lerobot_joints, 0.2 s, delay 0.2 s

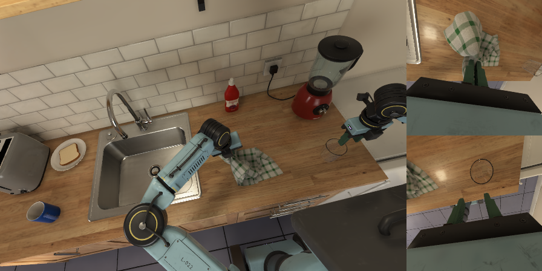R joints 110 51 -84 109 -71 105 -119, 396 -236 1129, 1 0 -100, 0 -100 0, 44. L joints 116 46 -103 100 113 -77 53, 467 176 1097, 11 -26 -96, 0 -97 26, 4. Torso joints 271. Camera 145 257 1773, 53 1 -85, -18 -98 -13
{"right_j1.pos": 109.9, "right_j2.pos": 51.0, "right_j3.pos": -84.4, "right_j4.pos": 108.7, "right_j5.pos": -71.4, "right_j6.pos": 105.2, "right_j7.pos": -119.3, "right_grip.pos": 40, "left_j1.pos": 115.9, "left_j2.pos": 45.8, "left_j3.pos": -102.5, "left_j4.pos": 100.4, "left_j5.pos": 112.6, "left_j6.pos": -77.3, "left_j7.pos": 53.5, "left_grip.pos": 4, "t1.pos": 270.8}

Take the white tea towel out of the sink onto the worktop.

{"right_j1.pos": 109.9, "right_j2.pos": 51.0, "right_j3.pos": -84.4, "right_j4.pos": 108.6, "right_j5.pos": -71.4, "right_j6.pos": 105.3, "right_j7.pos": -119.3, "right_grip.pos": 40, "left_j1.pos": 111.9, "left_j2.pos": 51.9, "left_j3.pos": -106.5, "left_j4.pos": 101.3, "left_j5.pos": 110.5, "left_j6.pos": -74.4, "left_j7.pos": 46.8, "left_grip.pos": 0, "t1.pos": 270.2}
